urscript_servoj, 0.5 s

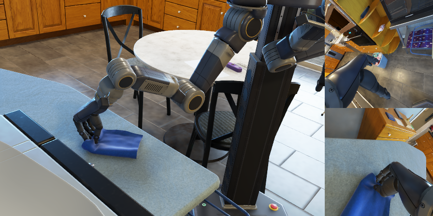R joints 64 40 -10 74 -13 -91 40, 321 -675 898, 1 13 -99, -13 -98 -13, 0, tips 15 33 124, 23 49 125, 3 48 125, -13 47 122, -28 49 109. L joints -83 74 46 99 -74 -98 -3, 424 -58 1133, 0 0 -100, -100 0 0, 96, tips 15 12 123, 21 -106 124, 4 -106 125, -13 -107 122, -28 -104 102. Torso joints 602. Camera 1153 -529 1479, -87 6 -48, 3 100 8
servoj([1.1191, 0.7047, -0.1799, 1.2887, -0.2294, -1.5938, 0.6948]) # right
rq_move(255) # right
set_thumb([0.015, 0.033, 0.124]) # right
set_index([0.023, 0.049, 0.125]) # right
set_middle([0.003, 0.048, 0.125]) # right
set_ring([-0.013, 0.047, 0.122]) # right
set_little([-0.028, 0.049, 0.109]) # right
servoj([-1.4432, 1.2885, 0.7959, 1.7242, -1.2875, -1.7112, -0.0444]) # left
rq_move(0) # left
set_thumb([0.015, 0.012, 0.123]) # left
set_index([0.021, -0.106, 0.124]) # left
set_middle([0.004, -0.106, 0.125]) # left
set_ring([-0.013, -0.107, 0.122]) # left
set_little([-0.028, -0.104, 0.102]) # left
set_torso([0.602])

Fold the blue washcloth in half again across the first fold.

servoj([1.0844, 0.6822, -0.2000, 1.4633, -0.2811, -1.7149, 0.7024]) # right
set_thumb([0.018, 0.064, 0.111]) # right
set_index([0.019, 0.034, 0.118]) # right
set_middle([0.005, 0.038, 0.121]) # right
servoj([-1.4429, 1.2887, 0.7959, 1.7260, -1.2874, -1.7117, -0.0462]) # left
